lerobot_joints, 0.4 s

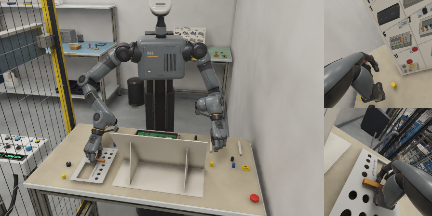R joints 0 56 -32 106 10 -60 76, 514 -372 23, 0 0 -100, 88 -47 0, 2, tips 16 32 108, 25 57 109, 6 45 63, -14 42 57. L joints 10 26 -21 109 8 -76 35, 575 224 112, 0 0 -100, -100 -9 0, 17, tips 17 -23 107, 26 -69 109, 6 -44 75, -13 -40 67. Torso joints 745. Camera 1590 -121 863, -89 7 -45, 8 100 0
{"right_j1.pos": 0.1, "right_j2.pos": 56.4, "right_j3.pos": -32.3, "right_j4.pos": 106.1, "right_j5.pos": 9.8, "right_j6.pos": -60.0, "right_j7.pos": 75.8, "right_grip.pos": 2, "right_thumb_x.pos": 16.4, "right_thumb_y.pos": 32.4, "right_thumb_z.pos": 107.5, "right_index_x.pos": 24.8, "right_index_y.pos": 56.7, "right_index_z.pos": 109.4, "right_middle_x.pos": 5.6, "right_middle_y.pos": 45.0, "right_middle_z.pos": 63.4, "right_ring_x.pos": -13.5, "right_ring_y.pos": 42.5, "right_ring_z.pos": 56.7, "left_j1.pos": 10.1, "left_j2.pos": 25.9, "left_j3.pos": -20.6, "left_j4.pos": 108.9, "left_j5.pos": 8.3, "left_j6.pos": -76.4, "left_j7.pos": 34.9, "left_grip.pos": 17, "left_thumb_x.pos": 17.2, "left_thumb_y.pos": -23.4, "left_thumb_z.pos": 107.4, "left_index_x.pos": 26.0, "left_index_y.pos": -69.3, "left_index_z.pos": 109.0, "left_middle_x.pos": 5.6, "left_middle_y.pos": -43.6, "left_middle_z.pos": 75.1, "left_ring_x.pos": -13.1, "left_ring_y.pos": -40.0, "left_ring_z.pos": 66.8, "t1.pos": 744.5}

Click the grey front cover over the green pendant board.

{"right_j1.pos": -0.5, "right_j2.pos": 56.6, "right_j3.pos": -31.9, "right_j4.pos": 106.7, "right_j5.pos": 8.9, "right_j6.pos": -59.9, "right_j7.pos": 76.3, "right_grip.pos": 0, "right_thumb_x.pos": 19.9, "right_thumb_y.pos": 50.1, "right_thumb_z.pos": 98.4, "right_index_x.pos": 23.8, "right_index_y.pos": 39.7, "right_index_z.pos": 97.6, "right_middle_x.pos": 5.6, "right_middle_y.pos": 45.0, "right_middle_z.pos": 63.3, "right_ring_x.pos": -13.3, "right_ring_y.pos": 41.7, "right_ring_z.pos": 57.1, "left_j1.pos": 10.0, "left_j2.pos": 25.9, "left_j3.pos": -20.6, "left_j4.pos": 108.9, "left_j5.pos": 8.3, "left_j6.pos": -76.4, "left_j7.pos": 34.9, "left_grip.pos": 18, "left_thumb_x.pos": 17.3, "left_thumb_y.pos": -23.2, "left_thumb_z.pos": 107.4, "left_index_x.pos": 25.8, "left_index_y.pos": -69.4, "left_index_z.pos": 108.9, "left_middle_x.pos": 5.6, "left_middle_y.pos": -43.4, "left_middle_z.pos": 75.0, "left_ring_x.pos": -13.2, "left_ring_y.pos": -39.7, "left_ring_z.pos": 66.3, "t1.pos": 744.6}
